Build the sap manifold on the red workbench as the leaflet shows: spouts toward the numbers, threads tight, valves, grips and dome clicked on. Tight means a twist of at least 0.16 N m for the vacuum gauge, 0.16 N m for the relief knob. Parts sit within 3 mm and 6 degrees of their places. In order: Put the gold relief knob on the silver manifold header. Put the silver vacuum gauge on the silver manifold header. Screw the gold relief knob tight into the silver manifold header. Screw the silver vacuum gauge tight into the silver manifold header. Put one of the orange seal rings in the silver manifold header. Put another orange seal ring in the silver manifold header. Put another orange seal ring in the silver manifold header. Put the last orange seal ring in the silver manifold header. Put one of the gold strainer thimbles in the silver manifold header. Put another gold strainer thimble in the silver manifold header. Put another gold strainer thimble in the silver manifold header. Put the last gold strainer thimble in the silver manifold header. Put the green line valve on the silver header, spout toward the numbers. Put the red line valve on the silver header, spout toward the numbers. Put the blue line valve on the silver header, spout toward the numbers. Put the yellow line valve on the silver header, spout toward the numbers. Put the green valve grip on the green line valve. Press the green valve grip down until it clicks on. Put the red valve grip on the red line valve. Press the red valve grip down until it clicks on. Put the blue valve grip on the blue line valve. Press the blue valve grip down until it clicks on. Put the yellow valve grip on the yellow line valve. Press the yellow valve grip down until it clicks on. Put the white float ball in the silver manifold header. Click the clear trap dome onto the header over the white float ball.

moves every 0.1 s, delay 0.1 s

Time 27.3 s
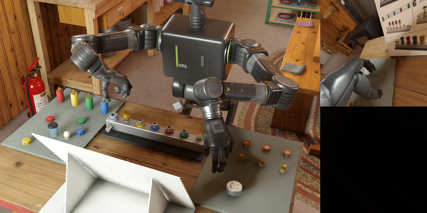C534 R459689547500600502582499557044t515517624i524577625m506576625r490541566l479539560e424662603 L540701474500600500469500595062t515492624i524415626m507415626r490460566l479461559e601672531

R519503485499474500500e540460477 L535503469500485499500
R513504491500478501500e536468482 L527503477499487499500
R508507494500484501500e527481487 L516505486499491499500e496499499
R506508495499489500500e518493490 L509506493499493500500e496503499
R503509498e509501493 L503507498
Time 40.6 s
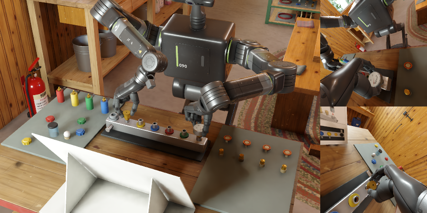C534 R467701541499600499400499507019t515529624i524564626m506563625r490543556l478542551e450627598 L531698513499600501519501402041t515482624i524426626m506426626r490457556l478458551e593657532

R500499501500538500500 L500500501500539498500e463472508
R500499501500526500500 L500499501499527498500e473471509
R500499501500512500500 L500499501
L500499501500503499500
hold
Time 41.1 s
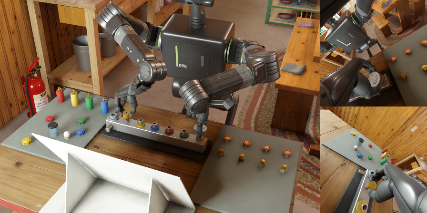C534 R467702541499600500413499550019t515529624i524563625m506563625r490543556l478542551e455630594 L531698513500600501474501403041t515482624i524426626m506426626r490457556l478458551e584649534

hold
Rt502509498i499495499m500496499 L500500501t500490498i499505499m500505499
Rt500501500i500499500m500499500 Lt500498500i500501500m500501500
Rt500499500i500501500m500501500 Lt500501500i500499500m500499500
Rt500499500i500501500m500501500 Lt500501500i500498500m500499500
Rt500498500i500502500m500502500 Lt500502500i500498500m500498500
Rt500498500i500502500m500503500 L501499501t500502500i500498500m500498500
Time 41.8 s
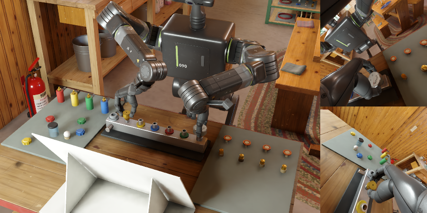C534 R468701541499600500413499549023t515527624i524565626m506565626r490543556l478542551e455630594 L531698513500600501474501403045t515484624i524424626m507424626r490457556l478458551e583649534

Rt500493500i499508499m500509499r500499502l500499502 Lt500507500i500493500m500493500r500502502l500501501
Rt500494500r500499504l500499503 Lt500505500i500493500r500502504l501503503
Ri500505500m500505500r500497505l501497504 Lr500502507l501502505
Rr500499506l501499505 Ll500501503
Rr500500504 Ll500500502
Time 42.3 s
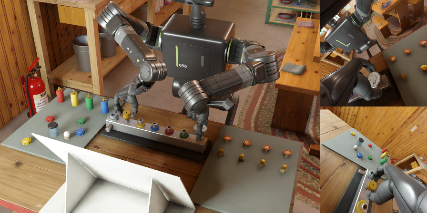C534 R468701541499600500413499549038t515521624i524573625m506574625r490540561l478539555e455630594 L532698513500600501474501403058t515490624i524417626m507417626r490459562l479461555e583649534

Rr500501503l500500503 Lr500500502l500500502
R500499501500494500500r500500502 L500499501500494500500r500500502
R500499501500480500500r500500502l500500502 L500499501500479500500r500500502l501500502
R500499501500466500500 L500499502499466500500e525498500
R501499502500460500500r500500501 L500499502499460500500l500500502
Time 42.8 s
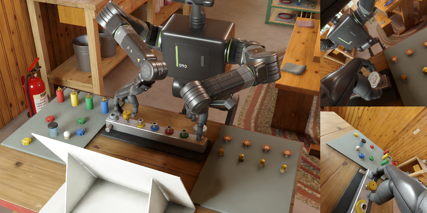C534 R467702541499600500408499539038t515520624i524573626m506574625r490541565l478539559e454629595 L532698513500600501485501401058t515490624i524417626m507416626r490459565l479461558e586649534

R501499502500459500500 L500498502500459501500
R500499501500459500500 L500499501500458501500l500500501e539506501
R499499501500459499500 L500499501500458501500e542510502
R499499501500459499500e472500524 L500499501500459500500
R499499502500459500500 L500498501500459501500
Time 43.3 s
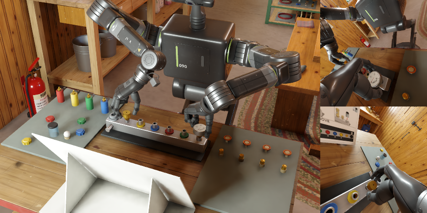C534 R467702541500600500407500463038t515520624i524573626m506574625r490541566l478539560e440627607 L532698513500600501559501419058t515490624i524417626m507416626r490459566l479461560e608651536

R500498502499459500500 L500497501500459501500
R500500502500460500500 L500500502500458500500
R499499501500459500500e470515526 L500499501500458500500
R499499501500459500500 L499499501500459500500
R499499501500459499500 L500499502500459501500e519481518
